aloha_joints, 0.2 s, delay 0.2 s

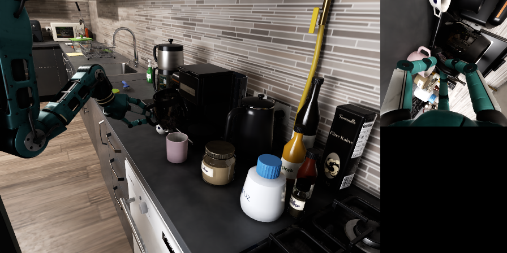R joints -38 -13 132 -10 -96 42, 415 135 1055, 89 -1 -45, 44 -17 88, 16, tips 0 -25 151, 10 6 152, -10 6 151. Torso joints 832. Camera 127 -669 1407, 46 78 -42, 87 -49 3
[-0.666, -0.232, 2.300, -0.169, -1.669, 0.734, 0.11, 0.000, -0.025, 0.151, 0.010, 0.006, 0.152, -0.010, 0.006, 0.151, 0.832]

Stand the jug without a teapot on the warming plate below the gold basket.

[-0.573, -0.206, 2.142, -0.152, -1.555, 0.624, 0.01, 0.000, -0.005, 0.141, -0.016, -0.009, 0.132, 0.016, -0.004, 0.134, 0.832]
